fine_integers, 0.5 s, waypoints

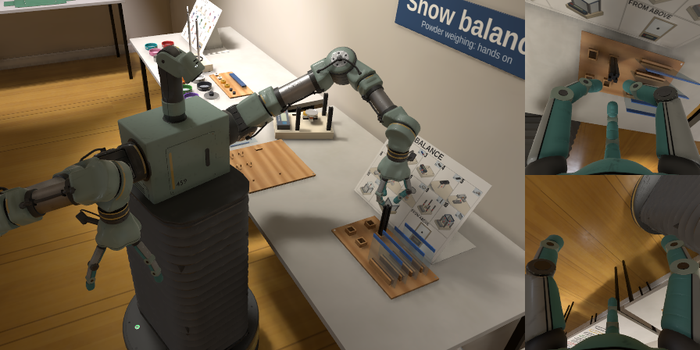R 338 -328 273, 0 0 -100, 0 100 0, 142, tips 0 -82 147, 71 41 147, -71 41 147. L 479 460 171, 0 0 -100, 86 51 0, 35, tips 0 26 146, 22 -12 146, -22 -13 147. Base. Camera 1068 -565 1029, -62 54 -58, 64 77 2
33835,-32848,27276,-42,-31391,0,14210,0,-8184,14667,7071,4081,14673,-7072,4081,14673,47904,46019,17100,-15552,-27279,-21,3540,0,2576,14610,2249,-1235,14617,-2226,-1281,14691,0,0,0

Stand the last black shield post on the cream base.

33865,-32854,27261,-43,-31387,-6,14210,0,-8180,14669,7067,4079,14675,-7068,4079,14675,48111,46993,10088,-15186,-27461,-1,3489,0,2584,14609,2251,-1248,14612,-2215,-1281,14695,-4,1,0
